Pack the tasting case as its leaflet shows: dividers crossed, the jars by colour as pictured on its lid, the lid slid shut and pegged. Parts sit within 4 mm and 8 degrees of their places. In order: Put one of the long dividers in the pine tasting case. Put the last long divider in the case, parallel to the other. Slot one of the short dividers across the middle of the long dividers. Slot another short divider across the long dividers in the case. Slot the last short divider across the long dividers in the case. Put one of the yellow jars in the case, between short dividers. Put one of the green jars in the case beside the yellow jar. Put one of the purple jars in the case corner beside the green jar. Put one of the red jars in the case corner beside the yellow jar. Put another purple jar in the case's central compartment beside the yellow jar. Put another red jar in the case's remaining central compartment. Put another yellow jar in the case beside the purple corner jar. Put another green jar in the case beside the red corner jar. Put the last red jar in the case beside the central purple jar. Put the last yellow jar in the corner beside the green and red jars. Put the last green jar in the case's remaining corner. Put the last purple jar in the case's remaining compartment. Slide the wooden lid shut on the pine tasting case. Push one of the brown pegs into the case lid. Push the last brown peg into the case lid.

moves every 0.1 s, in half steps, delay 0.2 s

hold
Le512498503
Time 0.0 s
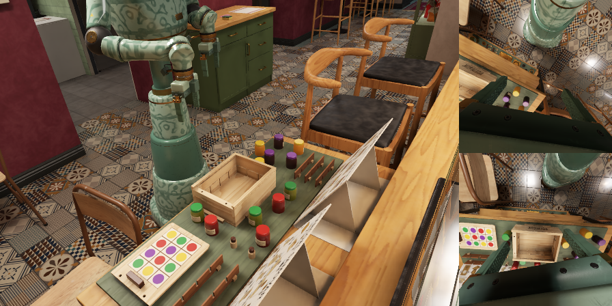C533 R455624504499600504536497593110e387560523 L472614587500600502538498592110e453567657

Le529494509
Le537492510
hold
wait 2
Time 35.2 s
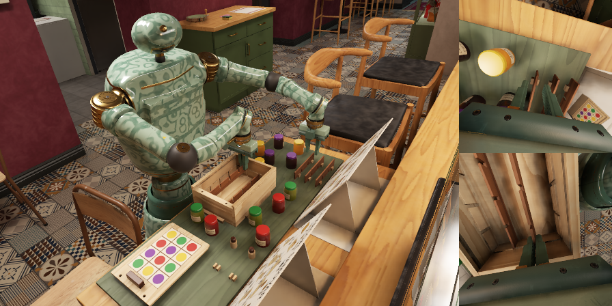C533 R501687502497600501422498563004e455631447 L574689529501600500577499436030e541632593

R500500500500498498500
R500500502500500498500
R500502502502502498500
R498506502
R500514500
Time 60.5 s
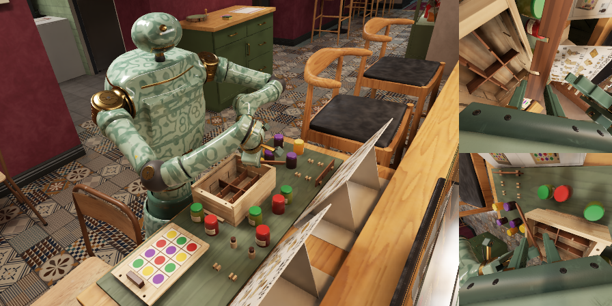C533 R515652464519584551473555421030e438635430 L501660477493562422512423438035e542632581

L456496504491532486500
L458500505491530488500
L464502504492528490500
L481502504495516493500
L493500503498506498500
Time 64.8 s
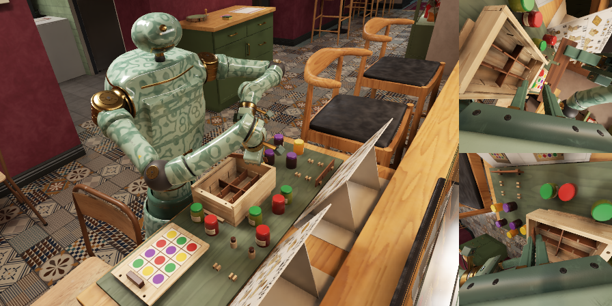C533 R517654470519586547470551420004e440635432 L503655492481563425489422438030e543621598

R493538529471516518500 L584530519523472507500
R494540527471518518500 L586528519523474507500
R494540525471518518500 L586528519525474506500
R493542521471516518500 L583530521525474506500
R495542515471516518500 L585528523523472505500
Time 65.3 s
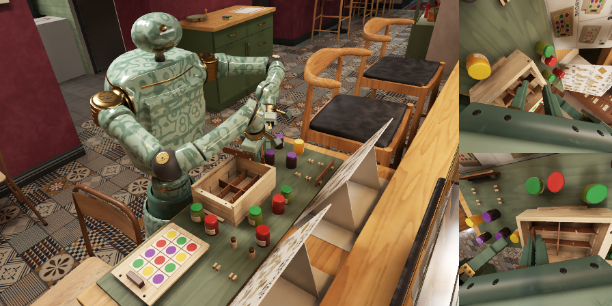C533 R515661477508597521450522416004e447629436 L526663497494577437511438423030e543617602

R495538511476514515500 L585528525523472505500
R494526507486508509500 L585530525523472505500
R495514503e502512509 L583530523523474507500
R498508500 L581528520523474507500
R500506500 L583528523525472506500
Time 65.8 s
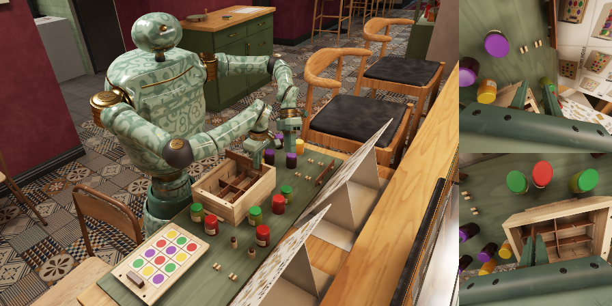C533 R514672481495600499438496421004e454625443 L549671504502589455535457417030e544615599

R500502500 L583528525525472506500
L581528524523472505500e507494452
L579530522523474505500e504496446
L580530520523474505500
L578532520523474505500
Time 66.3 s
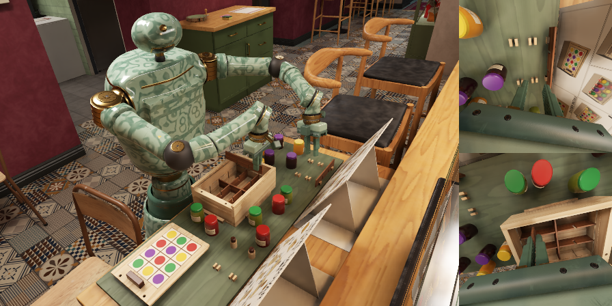C533 R514673480495600499438496421004e454627443 L573679510504598478560480422030e546615585

L569532520522476503500
L550528515516480502500
L530524511512486501500
L515514505
L506504501502498498500
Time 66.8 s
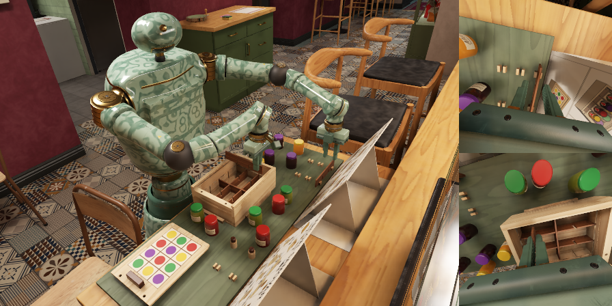C533 R514673480495600499438496421004e454627443 L589687514501600496575497434030e545617570

hold
hold
R498508502
R498518500500502500500
R501516496
